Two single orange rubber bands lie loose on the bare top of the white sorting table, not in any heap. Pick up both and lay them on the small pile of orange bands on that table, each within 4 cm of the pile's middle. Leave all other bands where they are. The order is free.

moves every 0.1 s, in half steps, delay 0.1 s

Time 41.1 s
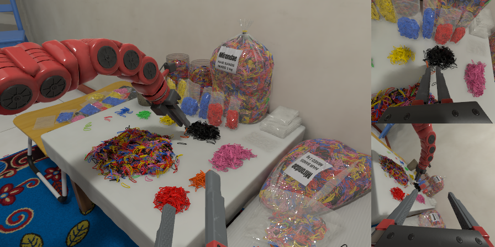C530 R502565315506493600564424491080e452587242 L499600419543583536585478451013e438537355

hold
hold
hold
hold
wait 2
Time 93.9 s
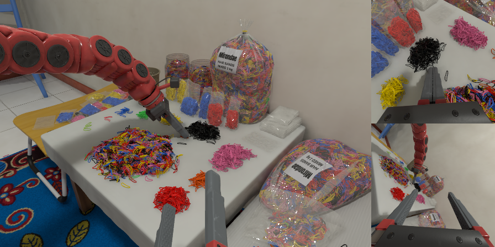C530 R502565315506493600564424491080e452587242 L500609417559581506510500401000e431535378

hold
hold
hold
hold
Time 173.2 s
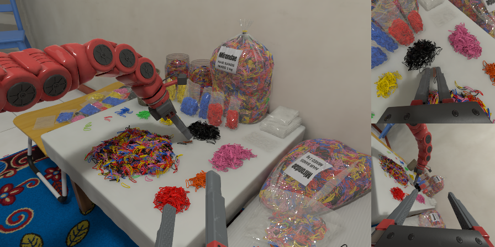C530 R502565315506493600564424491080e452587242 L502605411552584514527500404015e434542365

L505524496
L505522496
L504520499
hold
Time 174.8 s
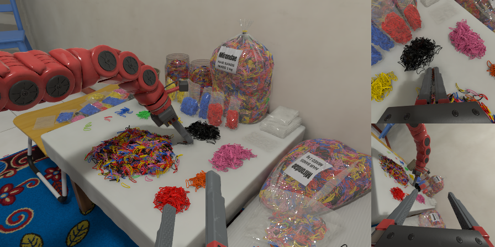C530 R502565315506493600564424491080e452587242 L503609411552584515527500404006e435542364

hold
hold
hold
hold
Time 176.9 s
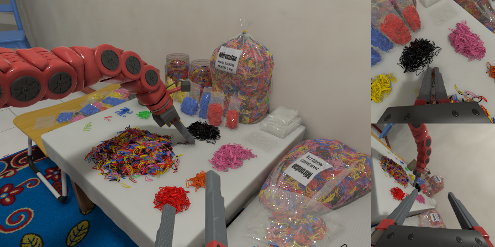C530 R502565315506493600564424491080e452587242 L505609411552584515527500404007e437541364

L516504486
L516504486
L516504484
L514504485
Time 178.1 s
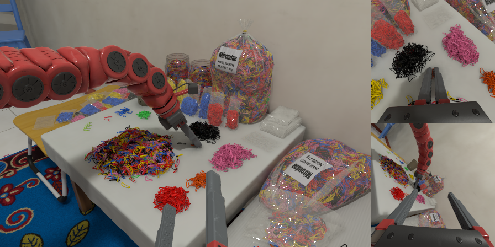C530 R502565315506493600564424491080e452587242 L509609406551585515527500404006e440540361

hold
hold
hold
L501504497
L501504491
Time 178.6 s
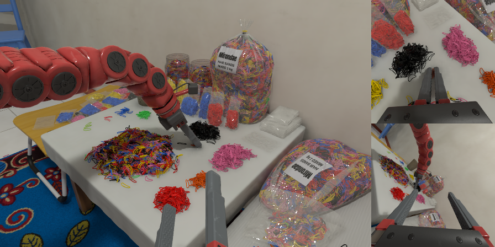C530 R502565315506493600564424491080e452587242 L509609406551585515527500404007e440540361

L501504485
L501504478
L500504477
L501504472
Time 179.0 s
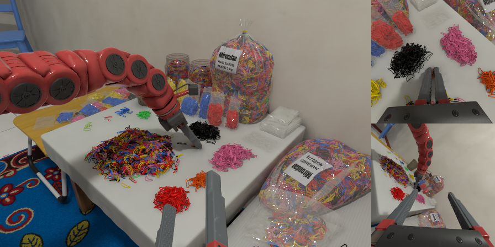C530 R502565315506493600564424491080e452587242 L509609405551584515527500404006e439542360

L500504468
L501504466
L498504469
L501504466
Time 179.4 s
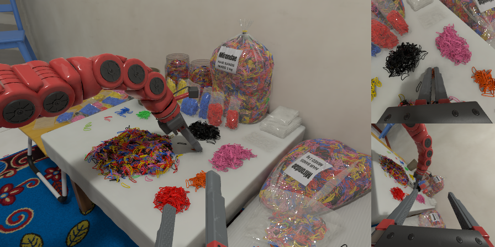C530 R502565315506493600564424491080e452587242 L509609401552584516528501404006e437546357

L501504466
L500504468
L499504466
L499504466
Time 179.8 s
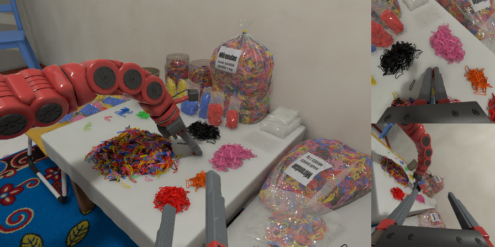C530 R502565315506493600564424491080e452587242 L509609396552584516528501404006e435549354

L500504468
L499504466
L498504465
L500504464
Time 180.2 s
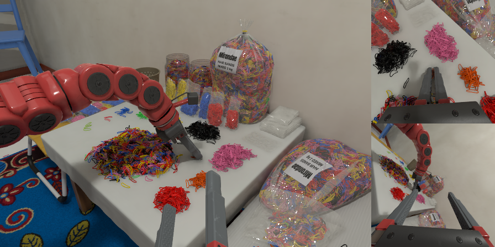C530 R502565315506493600564424491080e452587242 L509609392552584516528501404006e432552352

L499504466496502501500
L499504466
L499504466
L500504468
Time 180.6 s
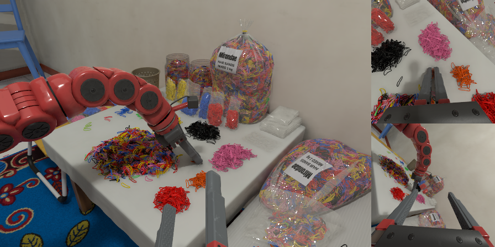C530 R502565315506493600564424491080e452587242 L509609387552584516528501404006e430554350

L499504473
L499504479
L501504485
hold
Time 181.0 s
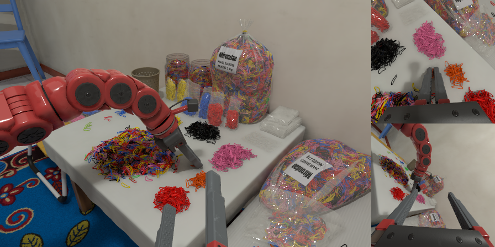C530 R502565315506493600564424491080e452587242 L508609383552584516528501404006e429555349

hold
L501504496
hold
hold
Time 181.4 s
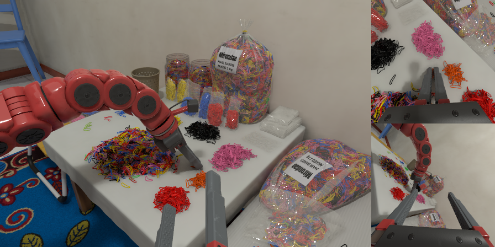C530 R502565315506493600564424491080e452587242 L508609382551584515528501404006e429555349

hold
hold
hold
L501500497
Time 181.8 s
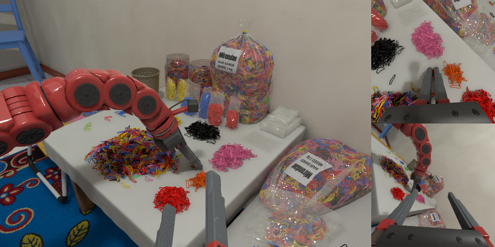C530 R502565315506493600564424491080e452587242 L508609382551584515527500404006e429555349

L501494497
L501486497
L499476498
L499468498
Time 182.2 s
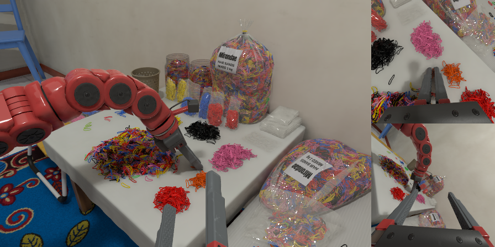C530 R502565315506493600564424491080e452587242 L509609382551585514527500404007e429555349

L501466491
L504474480
L504484469
L505494466
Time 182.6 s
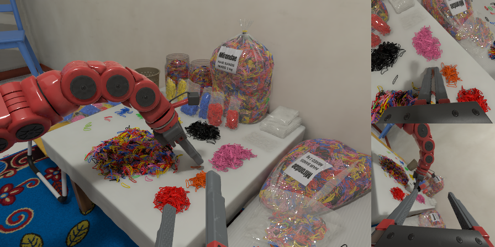C530 R502565315506493600564424491080e452587242 L509604381551584515527500404007e429553349

L505500466
L505506473
L504508480
L501508489
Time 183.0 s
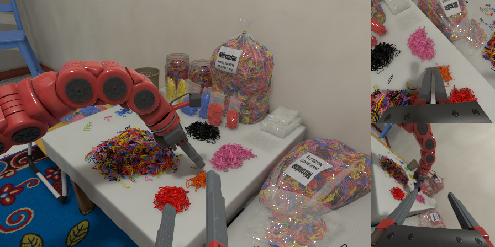C530 R502565315506493600564424491080e452587242 L510603376551584515527500404007e429553347

hold
hold
hold
hold
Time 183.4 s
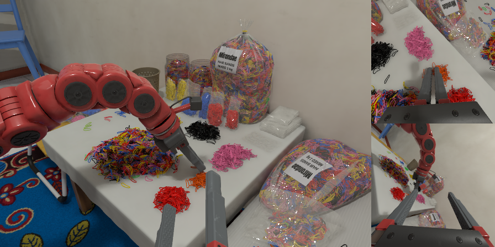C530 R502565315506493600564424491080e452587242 L510604374551585515527500404007e429554346

hold
hold
hold
hold
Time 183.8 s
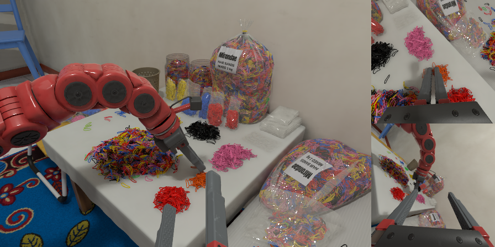C530 R502565315506493600564424491080e452587242 L510604374551585515527500404007e429554347

hold
hold
hold
hold
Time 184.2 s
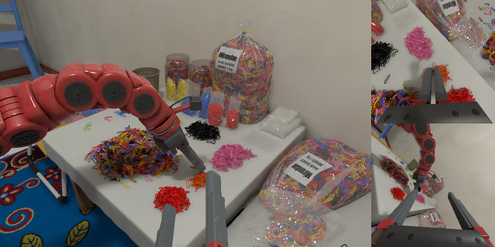C530 R502565315506493600564424491080e452587242 L510604374551585515527500404007e429554347

hold
hold
hold
hold
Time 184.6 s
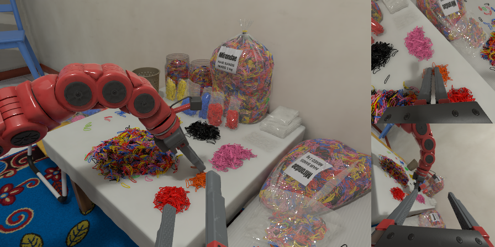C530 R502565315506493600564424491080e452587242 L510604374551585515527500404007e429554346

hold
hold
hold
hold
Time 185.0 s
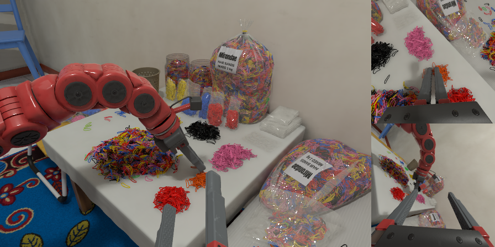C530 R502565315506493600564424491080e452587242 L510604374551585515527500404007e429554346

hold
hold
hold
hold
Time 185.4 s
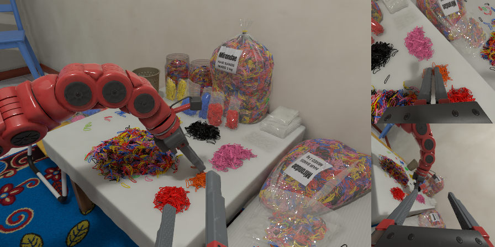C530 R502565315506493600564424491080e452587242 L510604374551585515527500404007e429554346

hold
hold
hold
hold
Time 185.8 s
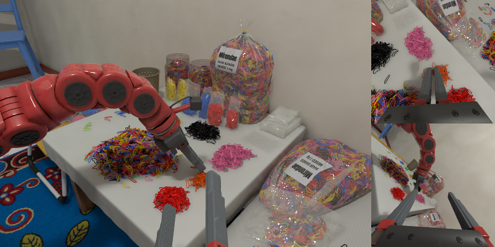C530 R502565315506493600564424491080e452587242 L510604374551585515527500404007e429554346

hold
hold
hold
hold
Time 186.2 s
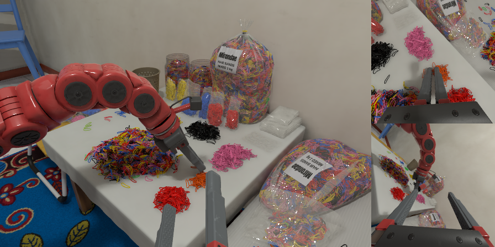C530 R502565315506493600564424491080e452587242 L510604374551585515527500404007e429554346

hold
hold
hold
hold
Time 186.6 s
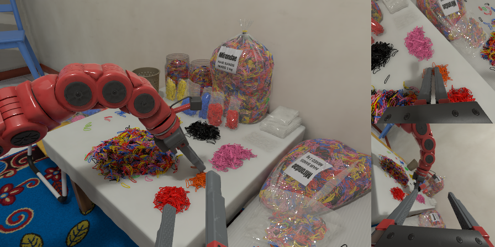C530 R502565315506493600564424491080e452587242 L510604374551585515527500404007e429554346

hold
hold
hold
hold
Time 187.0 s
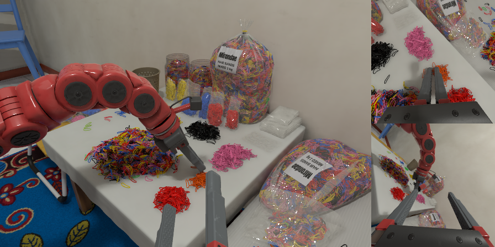C530 R502565315506493600564424491080e452587242 L510604374551585515527500404007e429554346

hold
hold
hold
hold
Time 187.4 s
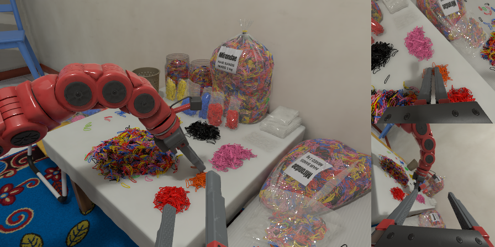C530 R502565315506493600564424491080e452587242 L510604374551585515527500404007e429554347

hold
hold
hold
hold
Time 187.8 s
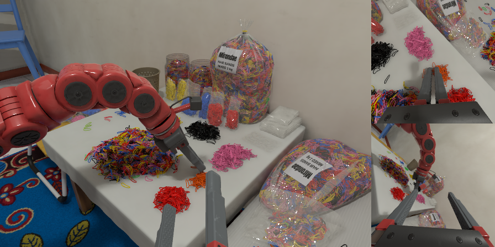C530 R502565315506493600564424491080e452587242 L510604374551585515527500404007e429554346

hold
hold
hold
hold
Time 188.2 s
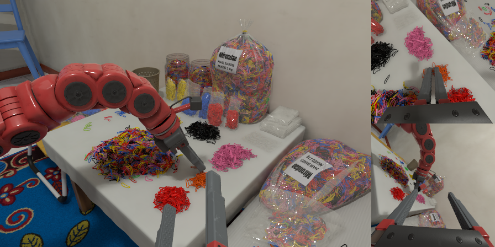C530 R502565315506493600564424491080e452587242 L510604374551585515527500404007e429554346

hold
hold
hold
hold
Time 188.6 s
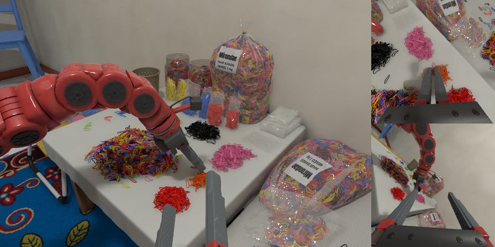C530 R502565315506493600564424491080e452587242 L510604374551585515527500404007e429554346

L498496507
L497490516
L495492529500504500500
L493498541499510503500
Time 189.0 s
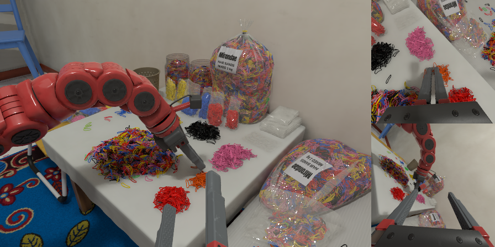C530 R502565315506493600564424491080e452587242 L510603376551585515527500404007e429554347

L489508553499516504500
L489516559500518506500
L489524553499514504500
L494530538
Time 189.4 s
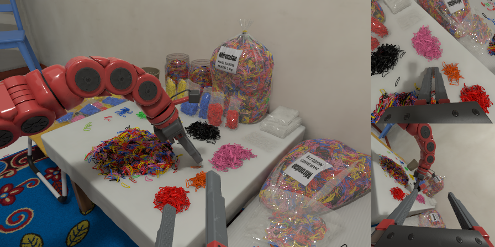C530 R502565315506493600564424491080e452587242 L508604384550586510520500402007e430551351

L493534522501504502500
L497528510
L497520499
L499512492
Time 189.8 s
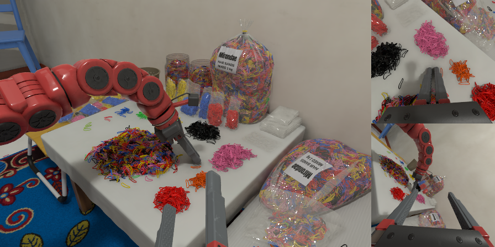C530 R502565315506493600564424491080e452587242 L508609387550586508517500401007e433550353

L502504487
L502504482
L504504480
L505504479
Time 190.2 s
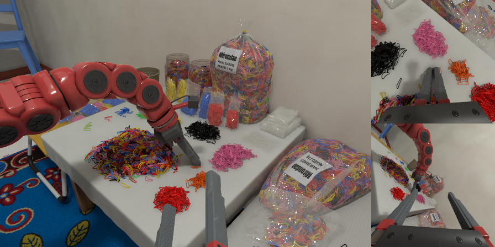C530 R502565315506493600564424491080e452587242 L508609386550586509517501402006e432551352

L505504479
L505504479
L504504480
L504504482
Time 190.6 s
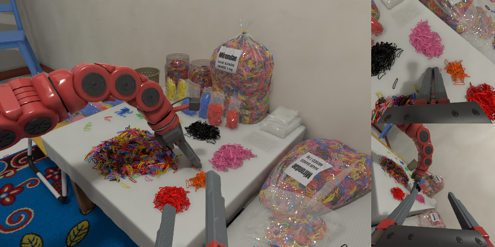C530 R502565315506493600564424491080e452587242 L508609383550586509517501402006e432552351

hold
L502502493
L499492498
L494478502
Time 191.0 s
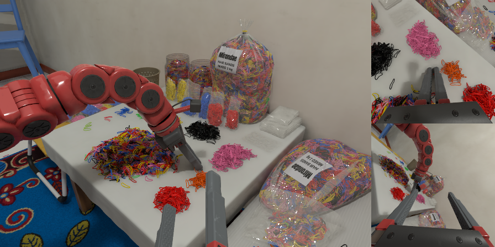C530 R502565315506493600564424491080e452587242 L509609381550586509517501401006e432552350

L478460503
L461448499
L456448496
L461454492
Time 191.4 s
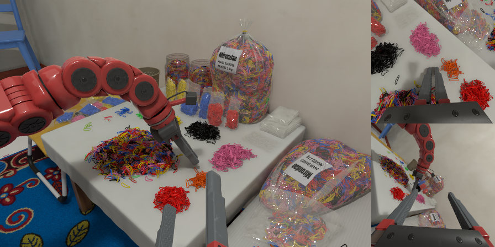C530 R502565315506493600564424491080e452587242 L505604382550586509517501402007e429551352

L471472495
L484486497
hold
hold
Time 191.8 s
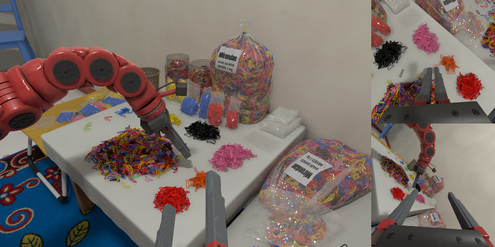C530 R502565315506493600564424491080e452587242 L501599381550586509517501402007e423550354

hold
hold
hold
hold
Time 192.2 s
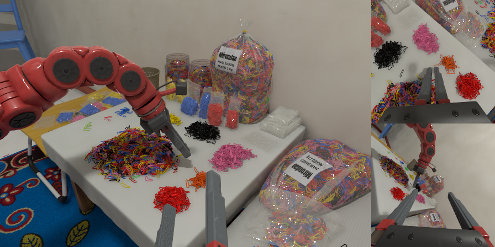C530 R502565315506493600564424491080e452587242 L501599381550586509517500401007e423550354

hold
hold
hold
hold
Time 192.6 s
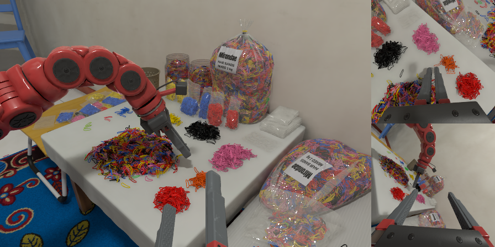C530 R502565315506493600564424491080e452587242 L501599381550586509517500401007e423550354

hold
hold
hold
hold
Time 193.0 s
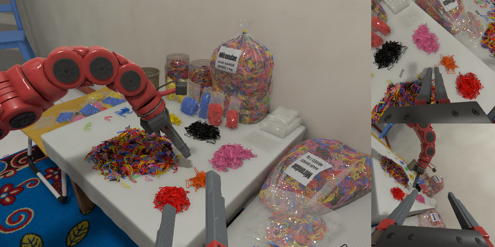C530 R502565315506493600564424491080e452587242 L501599381550586509517500401007e423550354

hold
hold
hold
hold
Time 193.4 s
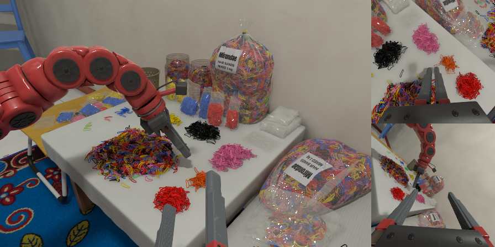C530 R502565315506493600564424491080e452587242 L501599381550586509517500401007e423550354

hold
hold
hold
hold
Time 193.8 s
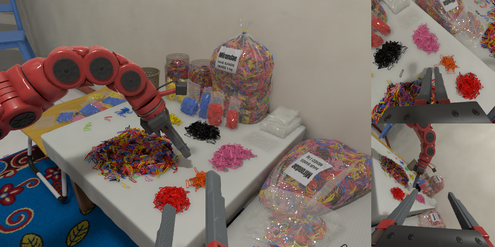C530 R502565315506493600564424491080e452587242 L501599381550586509517500401007e423550354

hold
hold
hold
hold
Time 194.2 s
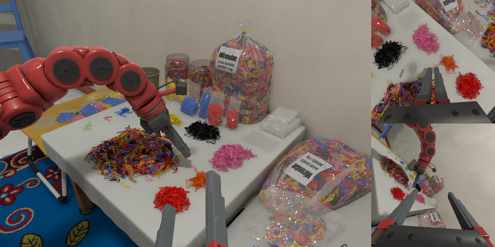C530 R502565315506493600564424491080e452587242 L501599381550586509517500401007e423550354

hold
hold
hold
hold
hold
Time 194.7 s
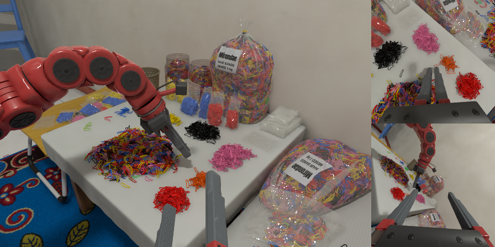C530 R502565315506493600564424491080e452587242 L501599381550586509517500401007e423550354

hold
hold
hold
hold
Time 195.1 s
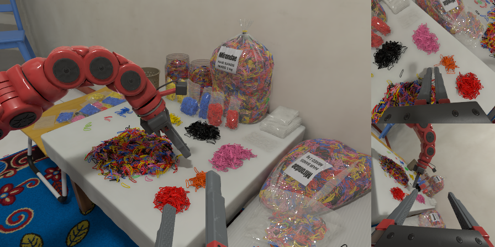C530 R502565315506493600564424491080e452587242 L501599381550586509517500401007e423550354

hold
hold
hold
hold
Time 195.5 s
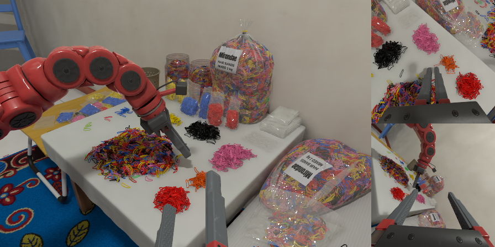C530 R502565315506493600564424491080e452587242 L501599381550586509517500401007e423550354

hold
hold
hold
hold
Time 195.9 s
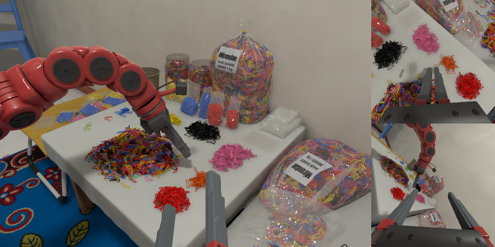C530 R502565315506493600564424491080e452587242 L501599381550586509517500401007e423550354

hold
hold
hold
hold
hold
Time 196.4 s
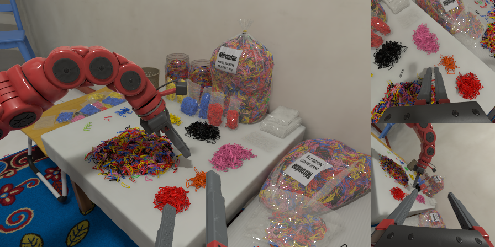C530 R502565315506493600564424491080e452587242 L501599381550586509517500401007e423550354

hold
hold
hold
hold
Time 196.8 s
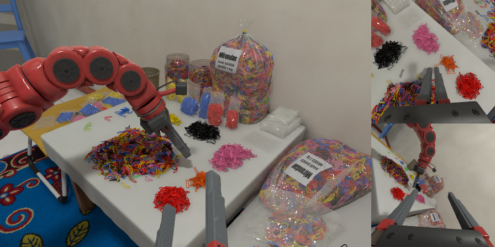C530 R502565315506493600564424491080e452587242 L501599381550586509517500401007e423550354

hold
hold
hold
hold
